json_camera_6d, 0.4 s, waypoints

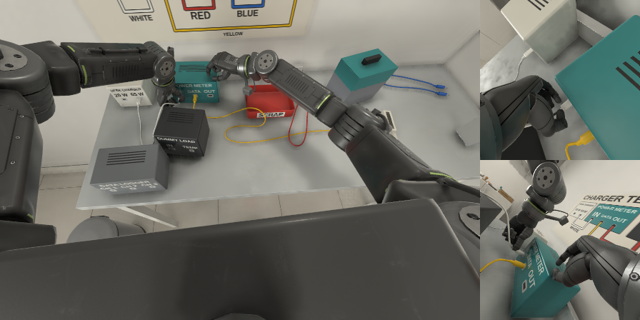R -92 -282 632, -56 13 82, -74 -53 -42, 0, tips 12 32 101, 13 53 105, 6 37 62, -8 34 56, -18 33 50. L -219 -208 684, 47 25 85, 88 -19 -43, 4, tips 11 -27 90, 15 -52 91, 5 -36 61, -8 -35 52, -19 -34 47. Base. Head -7 64. Camera 558, 0 -44 -90
{"right": {"position": [-0.092, -0.282, 0.632], "rotation": [-0.381, 0.835, -0.398, -0.735, -0.535, -0.417], "gripper": 0.000, "thumb": [0.012, 0.032, 0.101], "index": [0.013, 0.053, 0.105], "middle": [0.006, 0.037, 0.062], "ring": [-0.008, 0.034, 0.056], "little": [-0.018, 0.033, 0.050]}, "left": {"position": [-0.219, -0.208, 0.684], "rotation": [-0.056, -0.948, 0.313, 0.881, -0.194, -0.431], "gripper": 0.004, "thumb": [0.011, -0.027, 0.090], "index": [0.015, -0.052, 0.091], "middle": [0.005, -0.036, 0.061], "ring": [-0.008, -0.035, 0.052], "little": [-0.019, -0.034, 0.047]}, "base": [0.000, 0.000, 0.000], "head": [-0.120, 1.121]}

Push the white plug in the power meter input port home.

{"right": {"position": [-0.094, -0.276, 0.646], "rotation": [-0.380, 0.834, -0.401, -0.739, -0.534, -0.411], "gripper": 0.038, "thumb": [0.010, -0.005, 0.104], "index": [0.013, 0.053, 0.105], "middle": [0.006, 0.037, 0.062], "ring": [-0.008, 0.034, 0.056], "little": [-0.018, 0.033, 0.051]}, "left": {"position": [-0.221, -0.210, 0.684], "rotation": [-0.055, -0.948, 0.314, 0.881, -0.194, -0.432], "gripper": 0.007, "thumb": [0.018, -0.024, 0.090], "index": [0.014, -0.053, 0.091], "middle": [0.005, -0.037, 0.062], "ring": [-0.008, -0.034, 0.054], "little": [-0.018, -0.034, 0.049]}, "base": [0.000, 0.000, 0.000], "head": [-0.120, 1.121]}
